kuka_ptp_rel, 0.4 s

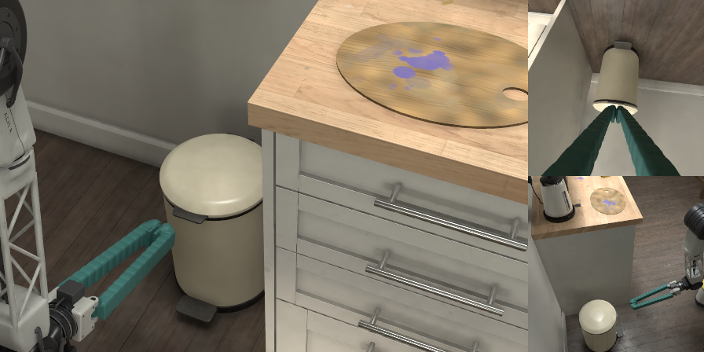R joints -55 65 132 10 -87 3, 653 727 413, 67 66 -34, -70 71 0, 0. Torso joints 185. Camera 510 -252 1564, 24 65 -72, 93 -36 -1

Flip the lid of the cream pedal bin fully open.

PTP_REL {A1 0.10, A2 0.68, A3 -0.63, A4 -0.10, A5 -0.04, A6 -0.02}
GRIP(0.6)
